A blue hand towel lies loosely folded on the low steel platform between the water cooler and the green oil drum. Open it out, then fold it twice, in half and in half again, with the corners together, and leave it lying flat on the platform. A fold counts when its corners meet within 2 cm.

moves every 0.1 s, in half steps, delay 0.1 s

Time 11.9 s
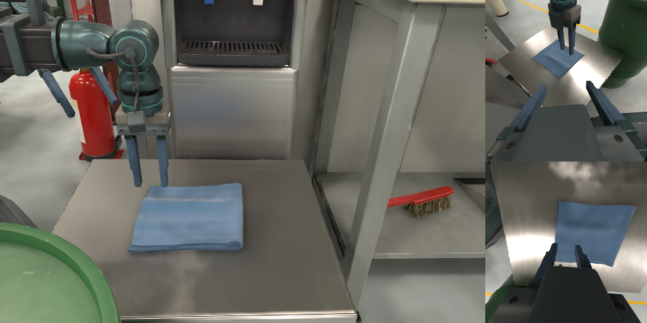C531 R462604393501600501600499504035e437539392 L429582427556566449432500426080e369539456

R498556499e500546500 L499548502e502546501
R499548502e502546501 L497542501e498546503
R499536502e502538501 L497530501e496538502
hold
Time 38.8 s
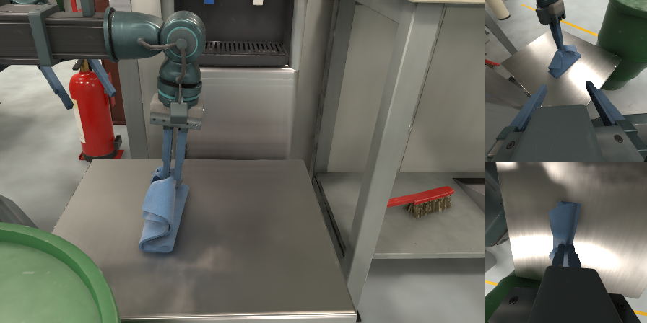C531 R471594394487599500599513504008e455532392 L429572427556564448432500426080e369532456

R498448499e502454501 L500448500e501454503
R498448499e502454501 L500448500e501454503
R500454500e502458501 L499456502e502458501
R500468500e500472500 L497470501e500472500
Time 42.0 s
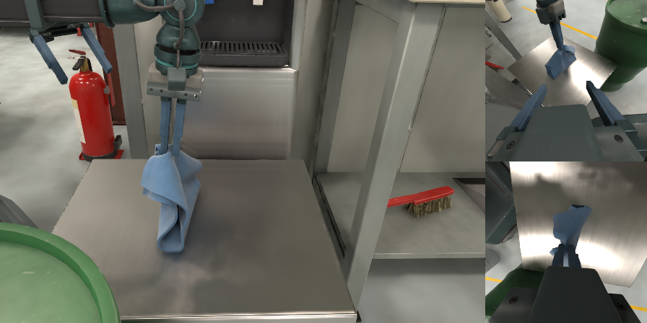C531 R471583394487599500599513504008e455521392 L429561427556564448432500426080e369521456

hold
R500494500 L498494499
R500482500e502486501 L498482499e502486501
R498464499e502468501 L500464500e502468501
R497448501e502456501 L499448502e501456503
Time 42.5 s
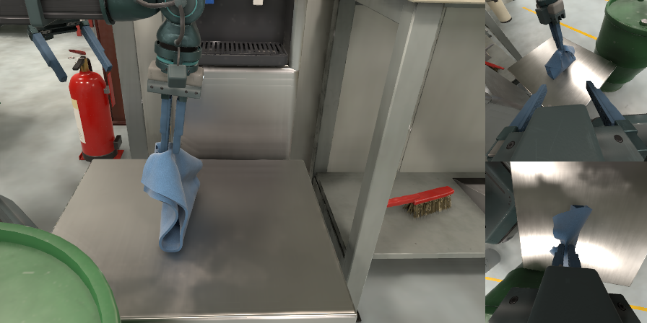C531 R471579394487599500599513504008e455518392 L429557427556564448432500427080e369518456

R497440501e504454500 L497440501e498454503
R499438502e506454501 L498440499e496454502
R500440500e504454500 L498444499e499454502
R498448499e500456500 L500454500e503456499
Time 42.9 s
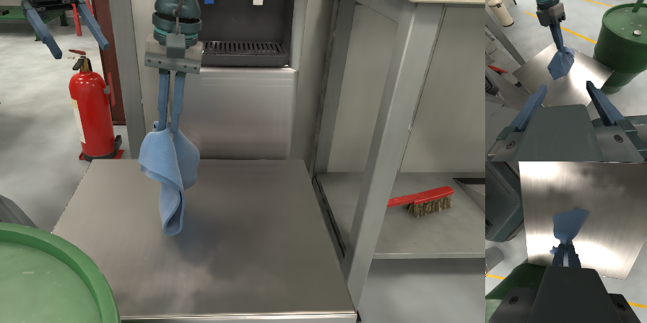C531 R471569394486599500599514504008e455507392 L429546427557563448432500426080e368507456

R498466499e497468501 L497470501e505468499
hold
hold
L500500500
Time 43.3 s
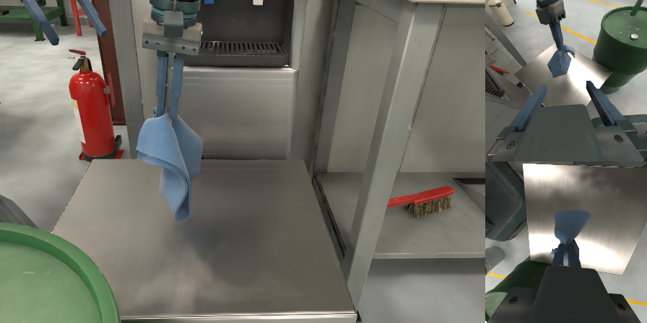C531 R471566394487599500599513504008e455503392 L429544427556564448432500426080e369503456

hold
hold
hold
hold
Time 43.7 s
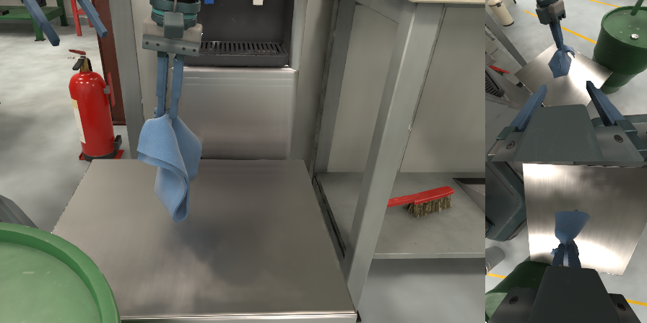C531 R471566394487599500599513504008e455503392 L429544427556564448432500426080e369503456

hold
hold
hold
hold
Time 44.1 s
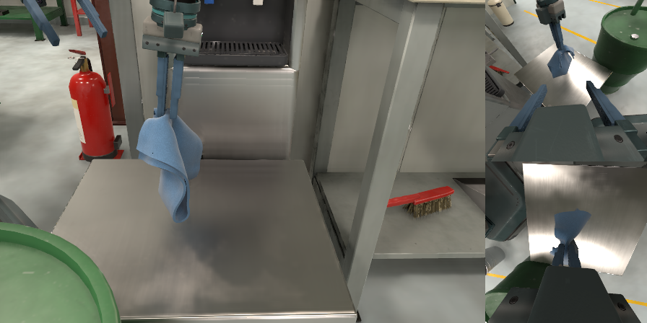C531 R471566394487599500599513504008e455503392 L429544427556564448432500426080e369503456

hold
hold
hold
hold
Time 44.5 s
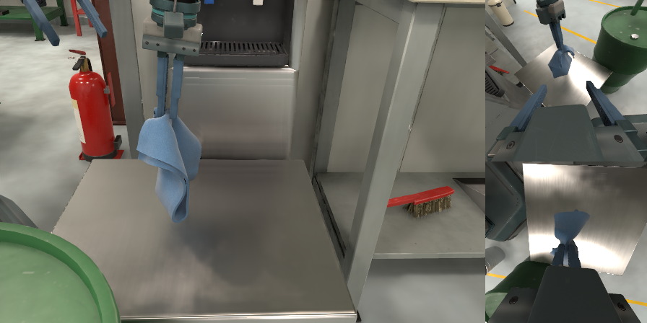C531 R471566394487599500599513504008e455503392 L429544427556564448432500426080e369503456

hold
hold
hold
hold
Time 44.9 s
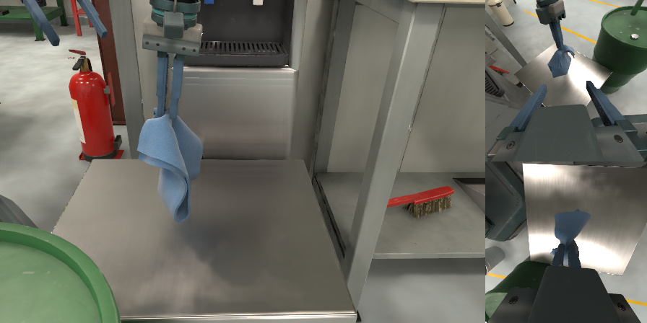C531 R471566394487599500599513504008e455503392 L429544427556564448432500426080e369503456

hold
hold
hold
hold
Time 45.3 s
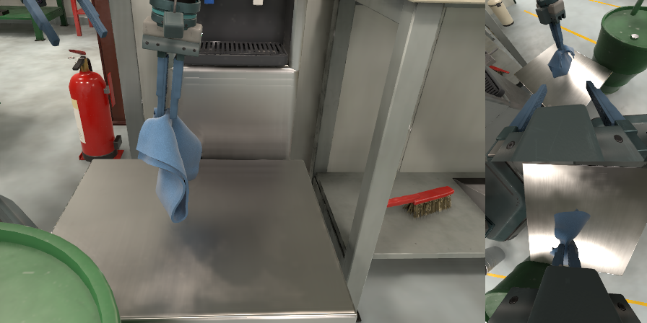C531 R471566394487599500599513504008e455503392 L429544427556564448432500426080e369503456

hold
hold
hold
hold
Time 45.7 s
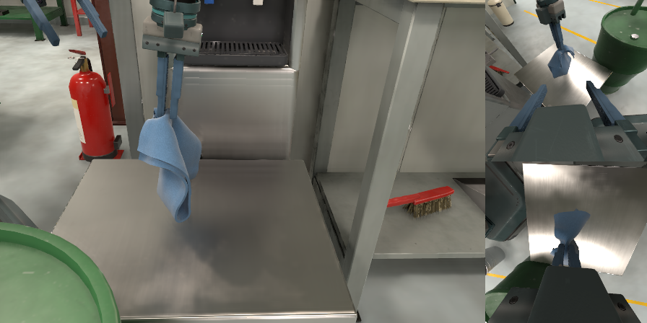C531 R471566394487599500599513504008e455503392 L429544427556564448432500426080e369503456

hold
hold
hold
hold
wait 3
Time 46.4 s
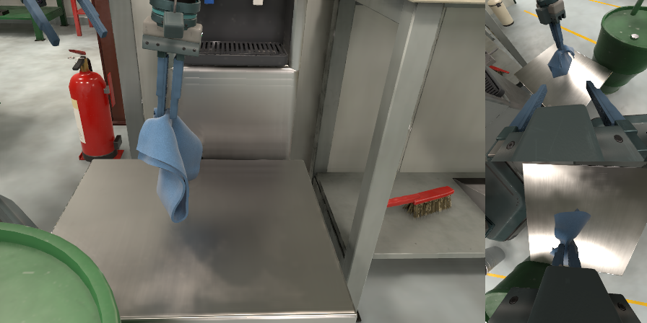C531 R471566394487599500599513504008e455503392 L429544427556564448432500426080e369503456

hold
hold
hold
hold
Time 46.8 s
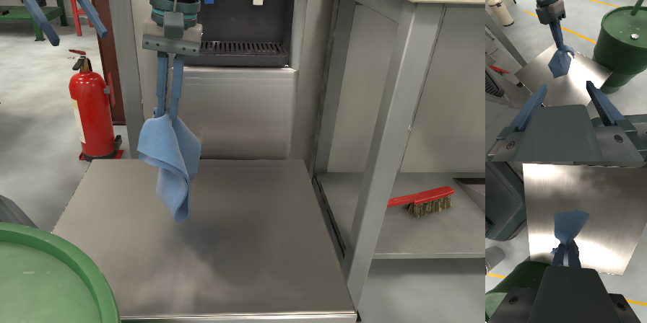C531 R471566394487599500599513504008e455503392 L429544427556564448432500426080e369503456

hold
hold
hold
hold
hold
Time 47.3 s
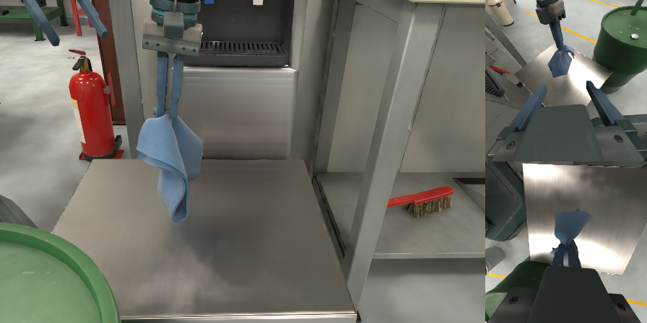C531 R471566394487599500599513504008e455503392 L429544427556564448432500426080e369503456

hold
hold
hold
hold
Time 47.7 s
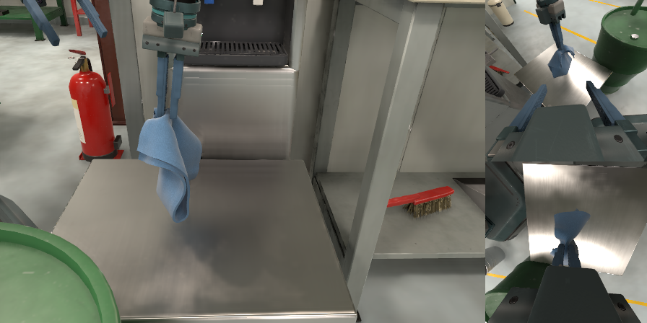C531 R471566394487599500599513504008e455503392 L429544427556564448432500426080e369503456

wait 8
R497506501e502510501 L497506501e500510500
R497522501e502524501 L497522501e500524500
R499540502e500538500 L500540500e502538501
R500552500e499546502 L500552500e505546499
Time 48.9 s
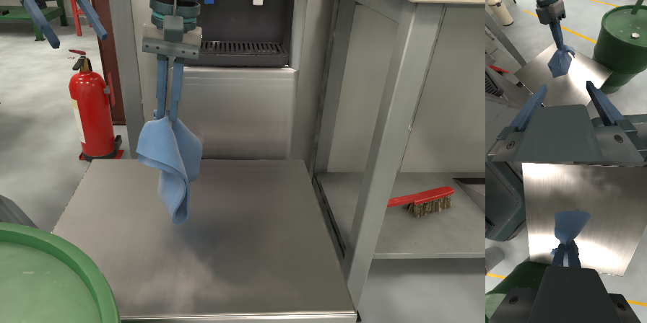C531 R471570394487599500599513504008e455508392 L429548427556564448432500426080e369508456

R500558500e497546501 L498558499e505546499
R498556499e497546501 L497554501e503546499
R498554499e500546500 L497550501e502546501
R497550501e502546501 L497544501e499546502
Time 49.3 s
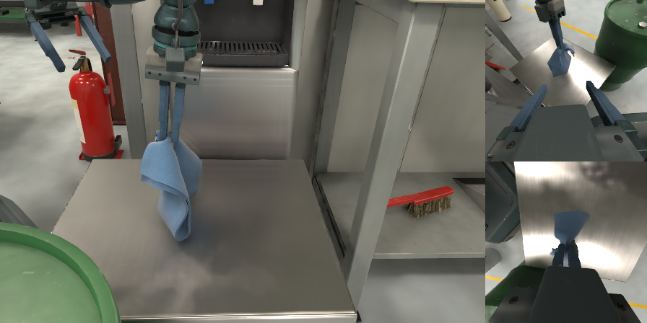C531 R471581394487599500599513504008e454518392 L429559427556566449432500426080e369518456

R499538502e504542500 L498532499e496542502
hold
R498502499
hold
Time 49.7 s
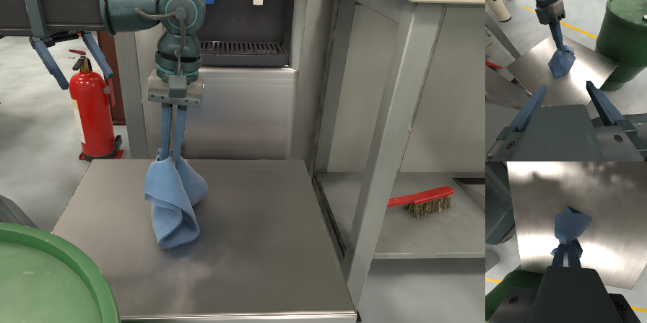C531 R471586394487599500599513504008e455523392 L429564427556564448432500427080e369523456

hold
hold
hold
hold
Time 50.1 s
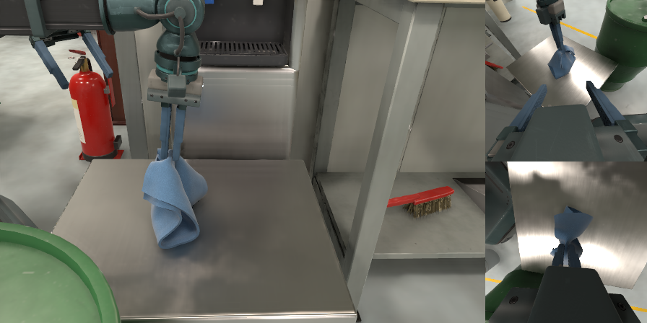C531 R471586394487599500599513504008e455523392 L429564427556564448432500426080e369523456

hold
hold
hold
hold
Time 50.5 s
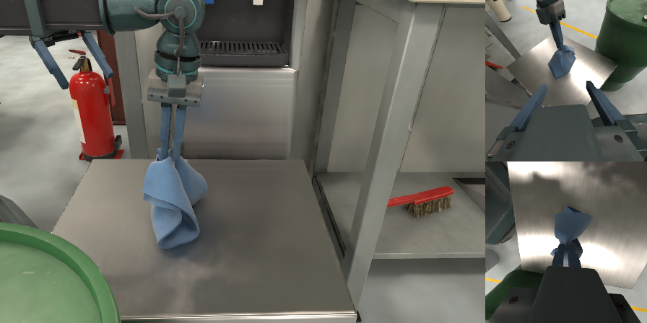C531 R471586394487599500599513504008e455523392 L429564427556564448432500426080e369523456

hold
hold
hold
hold
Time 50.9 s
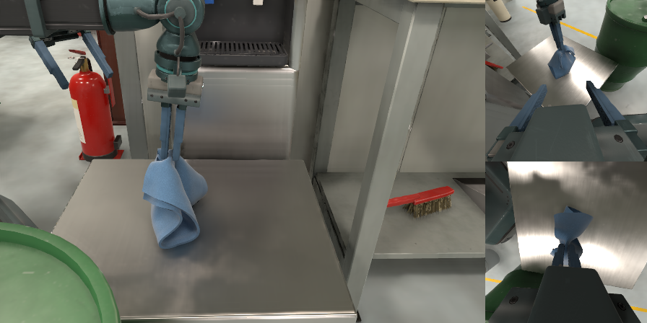C531 R471586394487599500599513504008e455523392 L429564427556564448432500426080e369523456

hold
hold
R488498500
R478498501
R468498500
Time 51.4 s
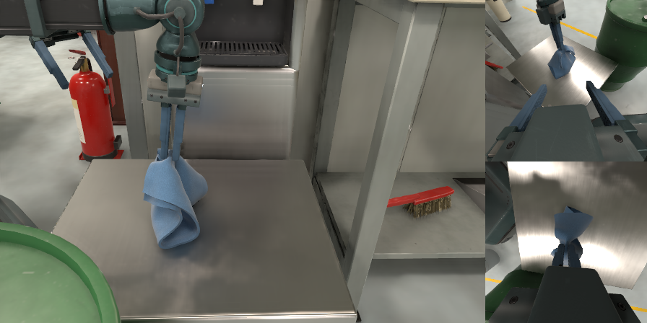C531 R469586394487599500599513504008e453523392 L429564427556564448432500426080e369523456

R465498501
R461498500
R456498500
R453498498
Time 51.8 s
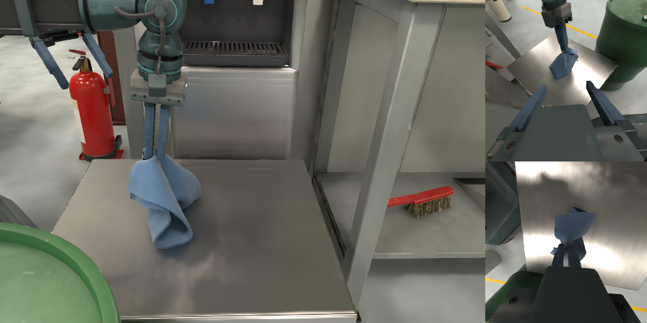C531 R461586394487599500599513504008e445523392 L429564427556564448432500426080e369523456

R454498499
R457498498
R462498498
R467498497
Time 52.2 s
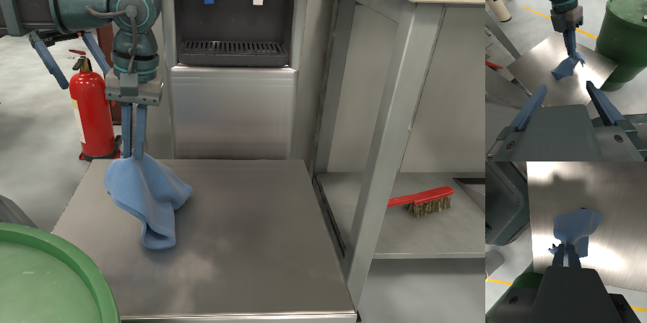C531 R452586393487599500599513504008e436523392 L429564427556564448432500426080e369523456

R474498497
R485498498
hold
R497498501
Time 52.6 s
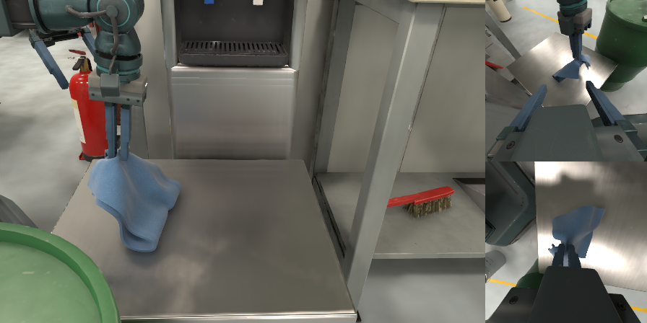C531 R449586393487599500599513504008e432523391 L429564427556564448432500426080e369523456

hold
hold
hold
hold
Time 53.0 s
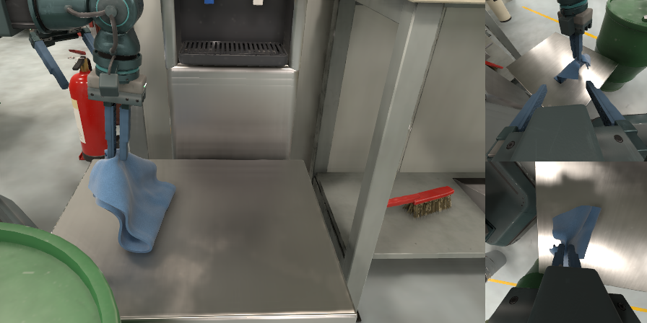C531 R449586393487599500599513504008e432523391 L429564427556564448432500426080e369523456

hold
hold
hold
hold
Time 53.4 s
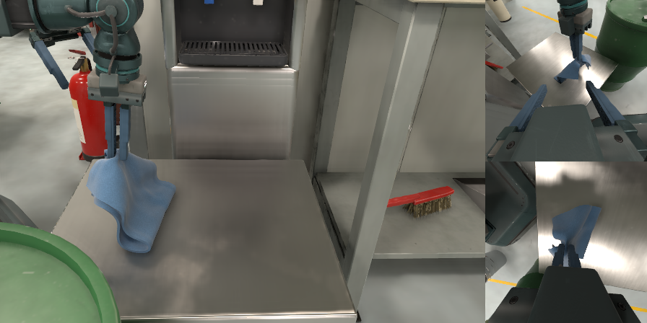C531 R449586393487599500599513504008e432523391 L429564427556564448432500426080e369523456

R500504500e502508501 L499504502e502508501
R500518500e502522501 L499518502e502522501
R500536500e500536500 L500536500e502536501
R498546499e500546500 L498546499e503546499
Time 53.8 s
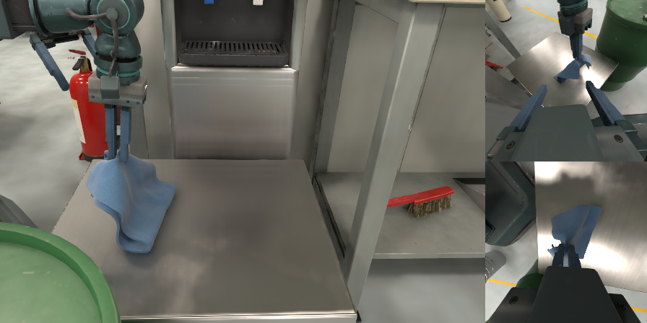C531 R449588393487599500599513504008e433527391 L429566428556564448432500426080e369527456

R498544499e500546500 L498544499e500546500
R497534501e502536501 L497532501e499536502
R499516502e502518501 L500516500e502518501
hold
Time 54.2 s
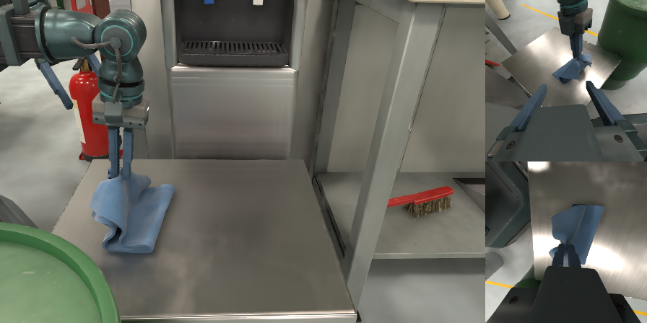C531 R449597393487599500599513504008e432535391 L429575427557564448432500426080e369535456

hold
L497496501
hold
hold
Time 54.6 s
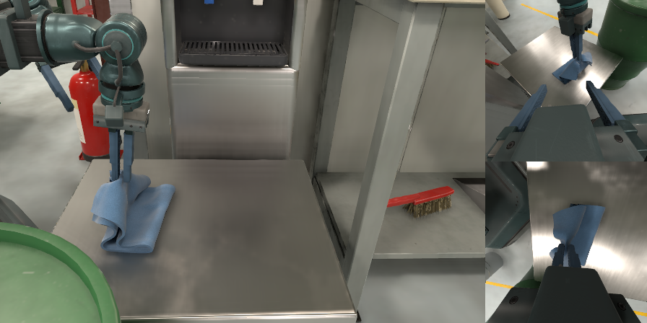C531 R449597393487599500599513504008e432535391 L429575427556564448432500426080e369535456

hold
hold
hold
hold
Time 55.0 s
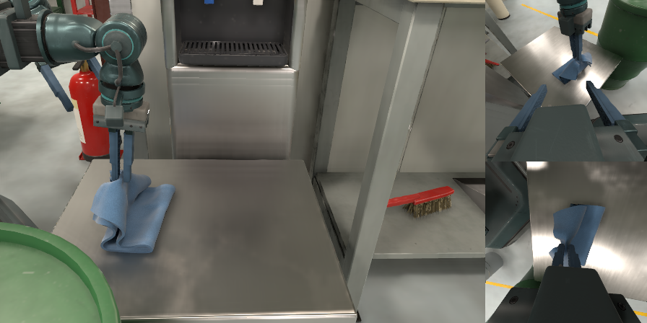C531 R449597393487599500599513504008e432535391 L429575427557564448432500426080e369535456

hold
hold
R491496499499500502500
R484496500499500506500
R478494499499500509500
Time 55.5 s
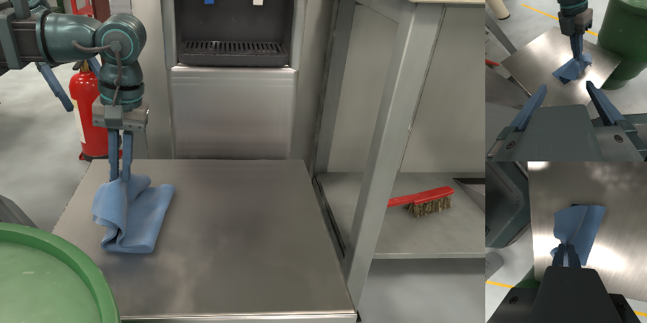C531 R447597393485599500599515504008e432535392 L429575427557564448432500426080e369535456

R475494499499500509500
R472494500499500509500
R470492499500500512500
R470492499500500512500
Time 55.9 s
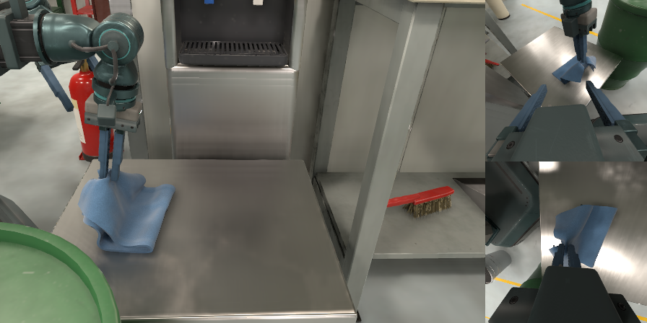C531 R441596393477597500597523504008e431535392 L429575427556564448432500426080e369535456

R473492498499500509500
R475492499499500509500
R480494498500500507500
R487496499
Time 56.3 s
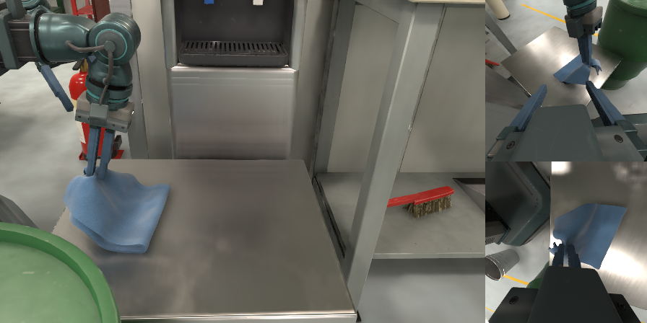C531 R437595393472596500596528504008e430535391 L429575427556564448432500426080e369535456

hold
hold
hold
hold
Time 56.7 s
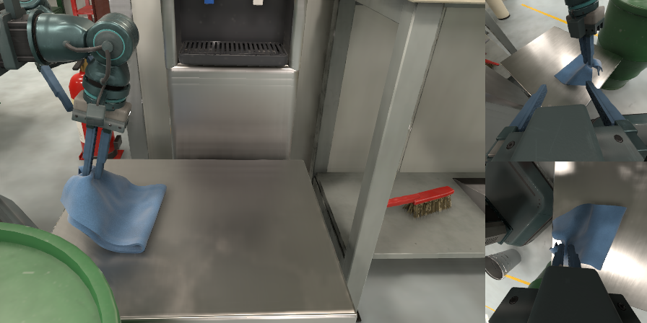C531 R436595393471596500596529504008e430535391 L429575427557564448432500426080e369535456

hold
hold
hold
hold
